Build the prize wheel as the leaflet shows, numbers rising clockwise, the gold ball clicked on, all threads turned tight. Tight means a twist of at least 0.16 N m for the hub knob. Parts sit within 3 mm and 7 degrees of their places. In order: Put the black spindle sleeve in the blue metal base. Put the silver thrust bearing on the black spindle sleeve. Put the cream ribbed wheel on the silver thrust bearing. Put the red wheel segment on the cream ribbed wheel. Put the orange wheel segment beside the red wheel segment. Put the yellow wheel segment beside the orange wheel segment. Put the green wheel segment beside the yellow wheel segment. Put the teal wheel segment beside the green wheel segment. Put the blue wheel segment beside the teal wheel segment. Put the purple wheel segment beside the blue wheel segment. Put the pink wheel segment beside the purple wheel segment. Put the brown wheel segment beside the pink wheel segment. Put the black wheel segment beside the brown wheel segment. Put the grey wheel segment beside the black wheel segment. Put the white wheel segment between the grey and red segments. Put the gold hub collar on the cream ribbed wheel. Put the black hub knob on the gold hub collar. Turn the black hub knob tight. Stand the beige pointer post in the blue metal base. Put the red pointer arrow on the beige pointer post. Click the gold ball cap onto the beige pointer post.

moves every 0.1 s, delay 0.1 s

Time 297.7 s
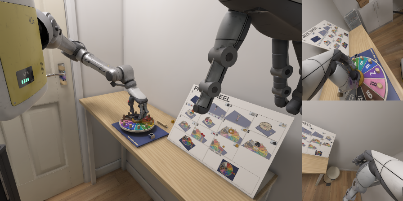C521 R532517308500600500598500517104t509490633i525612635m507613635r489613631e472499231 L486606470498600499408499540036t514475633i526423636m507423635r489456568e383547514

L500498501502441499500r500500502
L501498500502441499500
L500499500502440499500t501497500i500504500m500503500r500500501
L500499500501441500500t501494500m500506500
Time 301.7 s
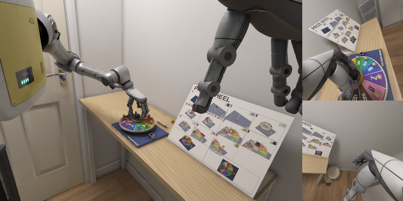C521 R532517308500600500598500517104t509490633i525612635m507613635r489613631e472499231 L486606470499600499402499522038t514476634i525423635m507422636r489457571e381554510

L500499499501441500500t500499500m500501500
L500499499501441500500t501496500i500503501m500505500
L500499500502441500500t501495500m500506500
L499499499502458501500i500504500m500506500
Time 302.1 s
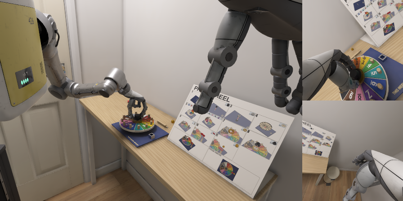C521 R533517308500600500598500517104t509490633i525612635m507613635r489613631e473499231 L486606470500600498419499442036t514475634i525423635m507423636r489456571e385583483

L499499498501480501500t501496500i500506500m500499500
Lt501496500i500506499m500500499
Li500501500
Lt501496500
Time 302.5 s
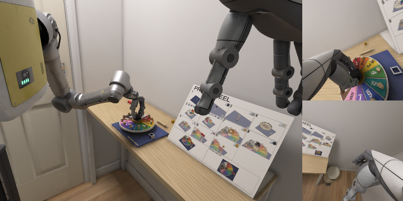C521 R533517308500600500598500517104t509490633i525612635m507613635r489613631e472499231 L486606470500600500446500416027t515469634i526428636m507425636r489456571e394591470

L499500501500516500500t500498499i499504499m500503499e487488520
L500500501500539500500t500492497i499508498m500506498r500500497
L498500502500554500500t500491497i499508498
L497500501499558500500t501489498r500500497e463444564
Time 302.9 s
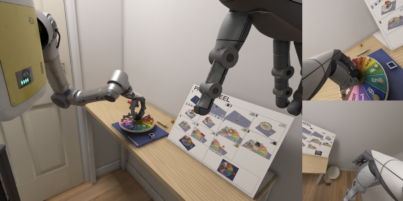C521 R533517307500600500598500517104t509490633i525612635m507613635r489613631e472499231 L487606470499600500427500432025t515468634i525429635m507426635r489456571e389586479

L498500501499558500500t501488497m499505499r500500497
L498500500499558500500t501487497i499507499m499506499r500500497
L499500500499559499500t501486496i499507498m500507498r500500497
L499500500498559500500t501485496i499508498r500499497
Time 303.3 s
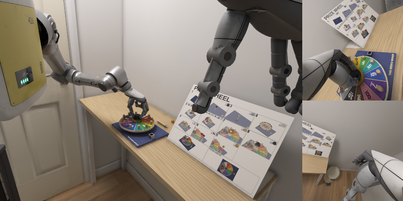C521 R532517308500600500598500517104t509490633i525612635m507613635r489613631e472499231 L486606470499600501400499509024t516468634i525430635m506426635r489456567e380560505

L499501501498556500500t501484495m500507498r500499497e543418543
L499500502499553500500t501482495r500499497e546444525
L499500502500553500500t501483495i500505499r500499497
L500500501500555501500t501483495i499506498
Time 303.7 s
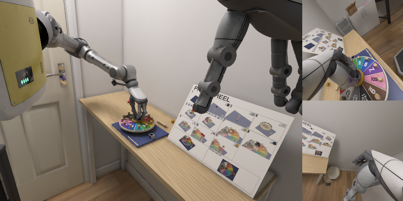C521 R532517308500600500598500517104t509490633i525612635m507613635r489613631e472498231 L486606470500600501445499584023t515468634i525431635m506427635r489455562e400527523

L500500500499558501500t501483495r500499499
L500500499499559501500t501484495r500499499
L500500499499559501500t501484495
L500499498500558501500t500483495
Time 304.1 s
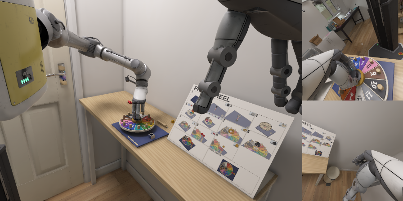C521 R533517308500600500598500517104t509490633i525612635m507613635r489613631e472498231 L486606471501600500513500599023t515468634i525432635m506427635r489454561e414530521

L500499497501546500500t500492498i500503499m500503499
L499499497501524500500t500499500i500499500m500499500
L499499497500495500500t500501500
L499500498500467501500i500499500m500498500
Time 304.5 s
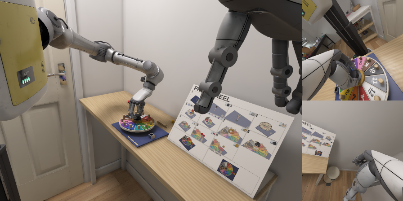C521 R533517308500600500598500517104t509490633i525612635m507613635r489613631e472498231 L486606471500600500568500573024t515470634i525431635m506428634r489454560e428534517

L499500499500449501500i500499500m500498500
L499500500500443500500t500499499i500498500m500498500
L498499501500441499500t500503499i500495500m500495500r500501501
L498500501500441499500t499505499i500494500r500502505
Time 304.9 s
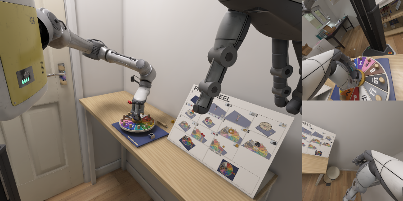C521 R532517308500600500598500517104t509490633i525612635m507613635r489613631e472498230 L487606470499600501514499599029t515472634i525430635m506425634r489454560e415531520

L499500500500442499500t499504500i500495500m500497500r500501506
L500499497500444498500i500497501m500500501r500501507e450523490
L500498497500445498500r500501506e445557475
L499499499500443498500i500499500
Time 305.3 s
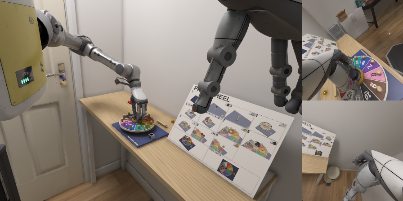C521 R532517308500600500598500517104t509490633i525612635m507613635r489613631e472498231 L486607470498600501437498578038t514477634i525423635m506421635r489455566e396530522

L499498501501441498500r500501503e464583448
L499499501501441498500
L500499501501440499500r500500501
L500499500502441499500
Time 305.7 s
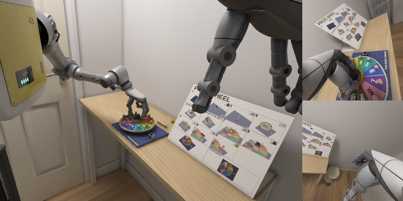C521 R532517308500600500598500517104t509490633i525612635m507613635r489613631e472499231 L486607470499600499400499497038t514477634i525423635m506422635r489457571e379570497

L500499499502441500500t500498500i500502500m501503500
L500499500502441500500t501496500i500504500m501505500
L499499499501452501500m500505500
L499499499501474501500t501497500i500504500m500505500
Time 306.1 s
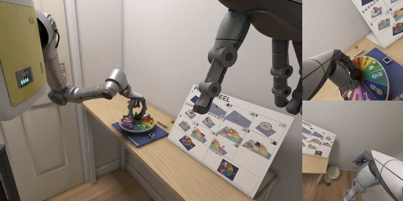C521 R533517308500600500598500517104t509490633i525612635m507613635r489613631e473499231 L486606471500600499428500431034t514475634i525424635m507425635r489457571e388587476

Lt500497500i500504500m500501499
L498500501501498500500i500504500m500501499
L498500501501510500500t500497500i500504500e493493513
L499500500500532500500t500497500i500499500
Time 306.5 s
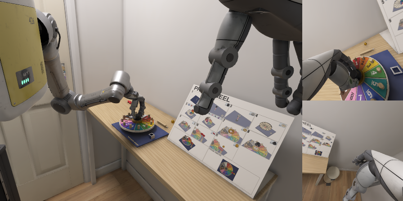C521 R532517308500600500598500517104t509490633i525612635m507613635r489613631e472499231 L487606470500600500445500416027t515471634i526429635m507426635r489457571e393591470

L499500500500550500500t500497500
L498499501500557500500t500496499i500503499m500502499r500500499e461450564
L498499501499559500500t500495499i500505499m500504499r500500497
L498499501498559500500t500495499
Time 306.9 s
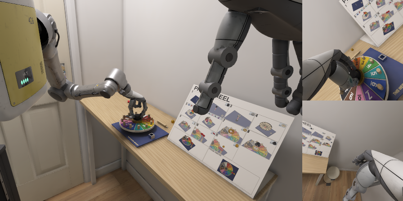C521 R532517308500600500598500517104t509490633i525612635m507613635r489613631e472499231 L487606470499600501408500461027t515470634i526428635m507425635r489457571e382579487

L499500500498558500500t500495499r500500497
L499500499499558500500m500504499r500499498
L498500500499558500500t500494499r500499498e537417549
L498500502498556500500t500493498i499501500
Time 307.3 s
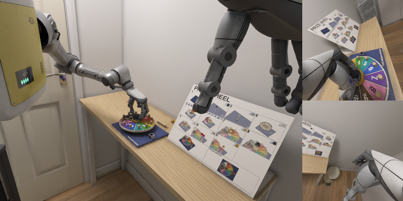C521 R532517308500600500598500517104t509490633i525612635m507613635r489613631e472499231 L487606470499600502410498543025t515470634i526431635m507427634r489456568e384547514

L498500502498555500500e548464517
L499499501499556500500
L499499499499558500500t500495499i500503500
L499499499499558501500
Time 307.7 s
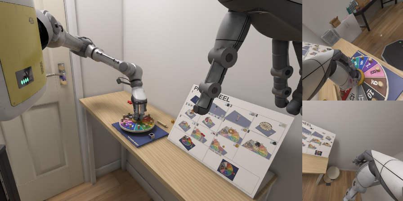C521 R533517308500600500598500517104t509490633i525612635m507613635r489613631e472499231 L486606471500600501468499595026t515470634i525430635m507426635r489456566e403530522

L499499499499558501500t500494499i500503499r500500499
L500499499500559501500t500492498i500503499m500504500
L500499499500550501500t500495499i500502500m500502500
L500499498501529501500t500499500i500499501m500499500r500500501
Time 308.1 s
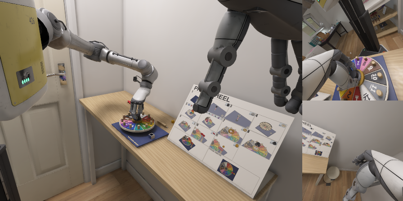C521 R533517308500600500598500517104t509490633i525612635m507613635r489613631e472498231 L486606471501600500549500587024t515470634i526432635m507428634r489456566e422535518

L500499498501502500500t500501500
L499499498500472500500i500498500m500498500
L499499499500451500500t500501500i500498500m500498500
L498500501500443500500i500498500m500498500
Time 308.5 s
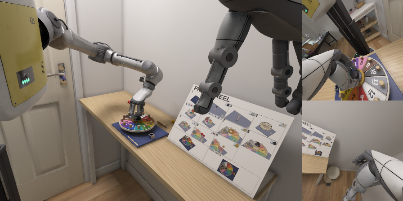C521 R533517308500600500598500517104t509490633i525612635m507613635r489613631e472498231 L487606470500600500555500583028t515472634i526430636m507427635r489456567e424536517

L499500501500442499500t500503500i500495500m500496500
L499500501500442499500m500497500
L499499500500442499500m500499500
L499499498500444498500i500497500r500500501e453510494
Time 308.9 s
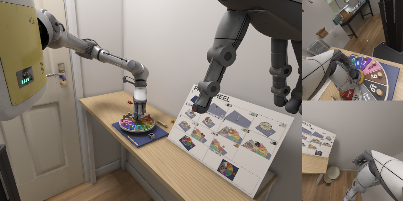C521 R532517308500600500598500517104t509490633i525612635m507613635r489613631e472498231 L486607471499600501477498597034t514475634i526426636m507423635r489456567e405531522

L499499497500444498500i500497500r500501502e450538482
L499499498500444498500r500501503e452564467
L499498500500442498500t500501500m500499501r500501503
L500498501501441498500
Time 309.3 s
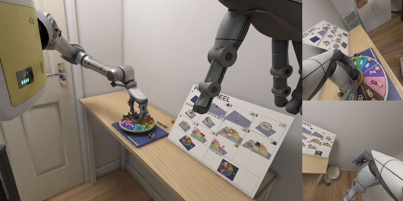C521 R532517308500600500598500517104t509490633i525612635m507613635r489613631e472499231 L486607470498600500409499542037t514476634i526422636m507423635r489457569e382551512

L500499500502440499500
L500500500502440499500r500500501
L500499500502441499500t500497500i500504500m500503500
L499499499501441500500t501495500i500507500m500505500
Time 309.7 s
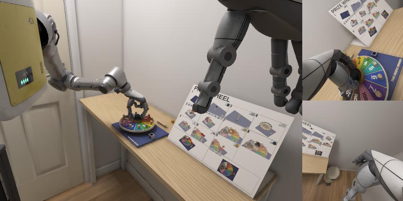C521 R532517308500600500598500517104t509490633i525612635m507613635r489613631e473499231 L486607471500600499405499470038t514476634i526422636m507422635r489457571e381575492

L499499498501448501500m500505500
L499499498501469501500t501496500i500507500m500505500
Lt501496500m500501499
Li500502499m500501499
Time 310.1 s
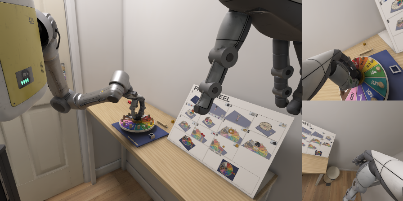C521 R533517308500600500598500517104t509490633i525612635m507613635r489613631e473499231 L487606470501600499445500417028t515471634i526428636m507426636r489457571e393591469

Lt501496500
L498500501501507501500t500497499i499507498m500503499
L499500501501527500500t500491497i498511497m500507498r500499497e477482531
L499500501500547500500t501487496i498513497m500509498r500500497
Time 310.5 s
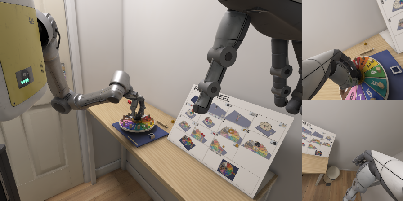C521 R532517308500600500598500517104t509490633i525612635m507613635r489613631e472499231 L486606470500600500443500418025t515469634i526429636m507426635r489457571e393591470

L498500501499557500500t501484495m500508498r500500497
L498500500499559500500t501484496r500500497
L498500500499558500500t501484495r500500497
L498501499499558500500t501484495r500500497
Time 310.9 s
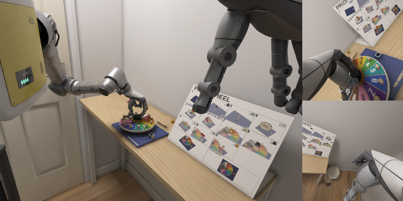C521 R532517308500600500598500517104t509490633i525612635m507613635r489613631e472499231 L487606470500600501401500488023t515469634i526431636m507428635r489456567e380566500

L498501499498559500500t501484495r500499497
L498501499498558501500t501483495i498509497r500499497
L498501501499556501500t501482495m500506498r500499497e547429537
L497501501499554501500t501483496i499508498
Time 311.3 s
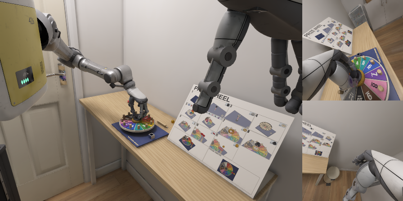C521 R532517308500600500598500517104t509490633i525612635m507613635r489613631e472499231 L487606470500600501419499558023t515470634i526433635m506429634r489456563e388539518

L498500501499555501500t501482495r500499498
L498500500499557501500t501483495
L498500499499559501500t501483495r500498499
L498500499500559501500t501483495
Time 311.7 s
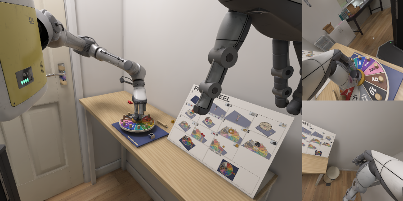C521 R533517308500600500598500517104t509490633i525612635m507613635r489613631e472499231 L487606470500600501484499599023t515469634i526432636m507428635r489455561e407529522

L498500499500559501500t501483495
L498500499500553501500t501488497i499506498m500504499
L499499499500533501500t500496500i500502500m500501500
L499500499501508501500t500499500i500499500m500499500r500501500
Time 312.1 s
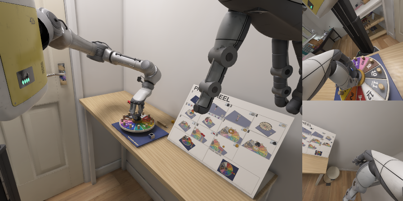C521 R533517308500600500598500517104t509490633i525612635m507613635r489613631e472498231 L487606471500600499560500580023t515470634i526432636m507429634r489453560e426535517

L498500499501479500500t500500499i500499500m500498500
L498500500500458500500t500500499i500499499m500497500
L498500501500448500500t500500499i500498500
L499500500500445499500t500502500i500496500m500496500
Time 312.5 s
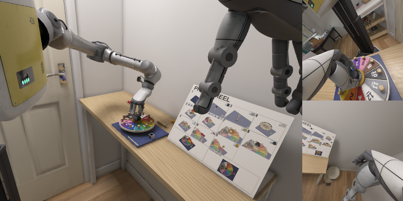C521 R533517308500600500598500517104t509490633i525612635m507613635r489613631e472498231 L486607470500600500544500590027t515472634i526431636m507427635r489454560e422534518

L500499500500445499500t499505500i500492500m500494500r500501504
L500499500500445499500i499493500m500496501r500501506
L500499501500446499500r500501506
L499499499500447498500m500501500r500501506
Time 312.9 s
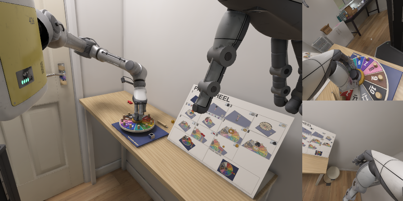C521 R532517308500600500598500517104t509490633i525612635m507613635r489613631e472499231 L487607471498600501468498595037t514476634i526424635m507421635r489455564e404530522

L499499497500448498500m500501500r500501505e456534484
L499498497500447498500
L499498499500445498500t500499500
L500499500501444498500e477584446
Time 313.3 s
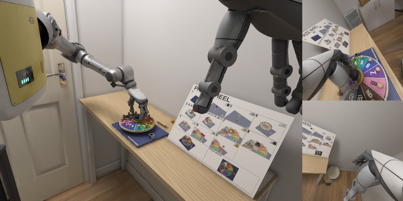C521 R532517308500600500598500517104t509490633i525612635m507613635r489613631e472498231 L486607470498600500412498548039t514477634i526422636m507422635r489456570e387540517

L500499501501445498500
L500499500502445499500i500502500m500502500
L500499500502445500500t501496501i500506500m500505500
L500499499501448500500
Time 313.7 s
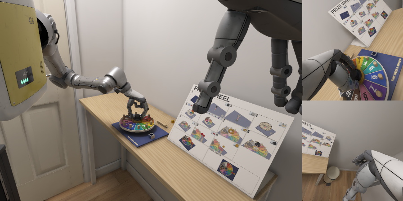C521 R532517308500600500598500517104t509490633i525612635m507613635r489613631e473499231 L486607471500600499404499472037t514476634i525422636m507423635r489456571e381572495

L499499499501467500500t501496500i500506500m500505500
L499499499501487500500t501495500i500506500m500502500
Lt501495500i500506500m500501500
L498500501501503501500i500501499
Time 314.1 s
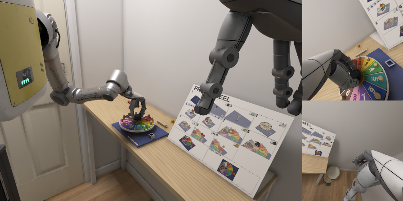C521 R533517308500600500598500517104t509490633i525612635m507613635r489613631e472499231 L487606470500600499429500430027t515471634i526429636m507426636r489456571e389586479

L498500501501521501500t500497499i499504499m500503499e486481525
L499500501500541500500t500494498i499506498m500505498r500500499
L498500501499552500500t500492498i499507499m500505498r500500497
L498500501499555500500t501490498m500506499
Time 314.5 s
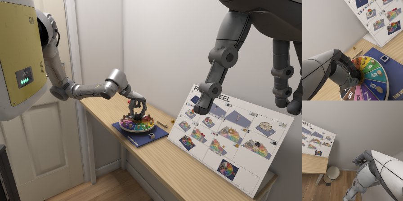C521 R533517308500600500598500517104t509490633i525612635m507613635r489613631e472498231 L487607470499600501412500453025t515470634i526431636m507427635r489456571e384578488

L498500501499555500500t501489497i499507498m500506498r500500497
L498500500499555500500t501488497m500507498r500500497
L499501500498554500500t501488497i499507498r500500497
L498500501498553500500t501487496r500499497
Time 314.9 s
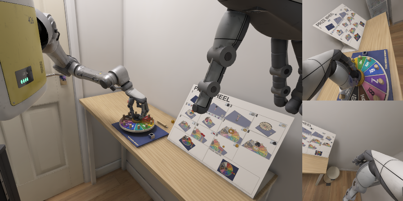C521 R532517308500600500598500517104t509490633i525612635m507613635r489613631e472499231 L487607470499600502404499530024t515470634i526432636m507428635r489456567e383550512

L498500502499552500500t501485496e548441526
L499500502500551500500t501485496r500499498
L499500501499552501500t501486496i499507498r500499498
L499500501499554501500t501485496i499508498m500507498
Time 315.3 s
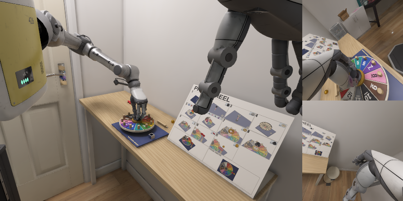C521 R533517308500600500598500517104t509490633i525612635m507613635r489613631e472499231 L486607470500600501458499591024t515469634i526432636m507427635r489455563e404526523

L500500500499555501500t501484496m500508498
L500500500500555501500t501483495m500509497r500499499
L499499499500555500500t501482495i498509497
L499499499500552500500t501486496i499507498m499507498
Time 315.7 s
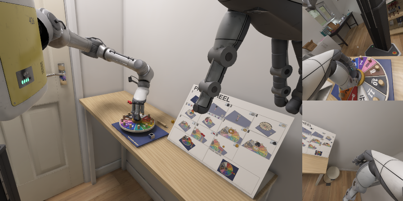C521 R533517308500600500598500517104t509490633i525612635m507613635r489613631e472499231 L486607471500600500525500597023t515469634i526432636m507428635r489454562e418530520

L500499499501535501500t500494499i500502500m500502500
L500499499501513501500t500500499i500499500m500499500r500501501
L499500499501484500500t500501500i500499500m500498500
L499500499500461500500i500499500m500498500
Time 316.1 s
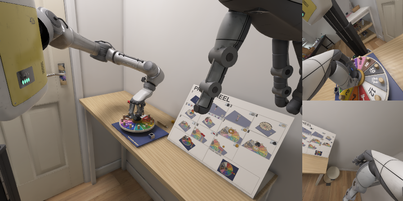C521 R533517308500600500598500517104t509490633i525612635m507613635r489613631e472498231 L487607471500600500566500575025t515471634i526431636m507428635r489454562e427533517

L499499500500449500500t500501500i500499500m500498500
L499500500500447499500t500502500i500497500m500497500
L499500500500447499500t499505500i500491500m500494500r500501502e456483509
L499500501500446499500i499490499m500496500r500502505
